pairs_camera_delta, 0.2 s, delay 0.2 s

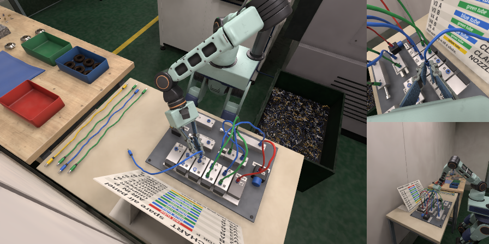R 54 107 764, 39 88 26, -81 46 -36, 11. Base. Camera 1651, 4 -57 -82

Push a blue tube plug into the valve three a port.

position x=-1 y=+2 z=+3 rotation rx=-0.5 ry=+0.7 rz=-0.4 grip=-11 | base forward=+0 left=+0 turn_left=+0.0
